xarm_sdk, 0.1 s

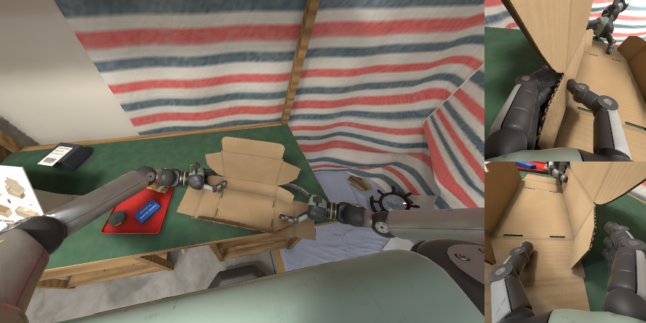R 388 -240 770, 50 81 -31, 86 -44 25, 109, tips 0 -60 145, 23 66 149, 0 67 147, -23 68 147. L 521 -2 789, -10 -97 -22, -100 10 2, 0, tips 0 10 142, 23 -6 146, 0 -5 146, -23 -3 145. Base. Head -10 50. Camera 129 -14 1379, 63 -11 -77, -17 -99 0
right.set_servo_cartesian([387.6, -240.1, 769.8, 140.8, -66.7, 100.0])
right.set_gripper_position(735)
right.move_thumb(0.0, -59.7, 145.2)
right.move_index(23.0, 65.6, 148.8)
right.move_middle(0.0, 67.1, 147.0)
right.move_ring(-23.0, 67.8, 146.8)
left.set_servo_cartesian([521.0, -1.9, 788.9, 174.7, -77.5, -90.3])
left.set_gripper_position(0)
left.move_thumb(0.0, 9.6, 142.3)
left.move_index(23.0, -6.0, 146.2)
left.move_middle(0.0, -4.8, 145.6)
left.move_ring(-23.0, -3.2, 144.9)
base.move(0.0, 0.0, 0.0)
head.move(-9.9, 50.0)

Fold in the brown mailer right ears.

right.set_servo_cartesian([385.2, -247.6, 776.1, 143.6, -67.6, 98.2])
right.set_gripper_position(828)
right.move_thumb(0.0, -72.6, 145.2)
right.move_index(23.0, 70.4, 146.7)
right.move_middle(0.0, 70.8, 147.0)
right.move_ring(-23.0, 70.7, 146.8)
left.set_servo_cartesian([521.0, -1.8, 788.6, 175.3, -77.8, -90.9])
left.move_thumb(0.0, -11.4, 131.3)
left.move_index(23.0, 14.5, 134.3)
left.move_middle(0.0, 7.3, 139.6)
left.move_ring(-23.0, 9.6, 138.0)
base.move(-0.1, 0.0, 0.0)
